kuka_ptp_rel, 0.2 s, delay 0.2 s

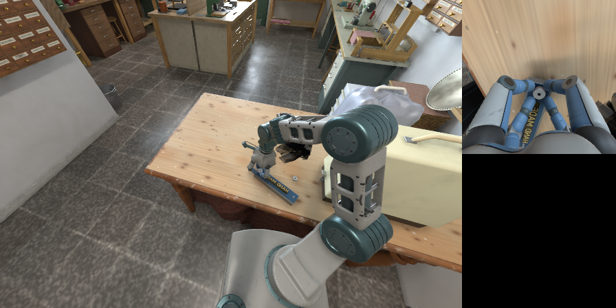R joints 48 -87 26 111 0 44 104, 458 105 48, 0 0 -100, 41 -91 0, 30, tips 0 -24 158, 25 0 158, 0 25 158, -24 0 157. Torso joints 541. Camera 14 176 726, 60 10 -79, 17 -99 0

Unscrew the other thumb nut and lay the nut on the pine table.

PTP_REL {A1 1.08, A2 -0.75, A3 0.64, A4 -1.08, A5 -0.46, A6 0.52, A7 16.99}
GRIP(20.4)
SET_thumb({thumb_x 0.0, thumb_y 6.1, thumb_z -0.1})
SET_index({index_x -6.6, index_y 0.0, index_z -0.4})
SET_middle({middle_x 0.0, middle_y -5.5, middle_z -0.1})
SET_ring({ring_x 6.4, ring_y 0.0, ring_z -0.1})
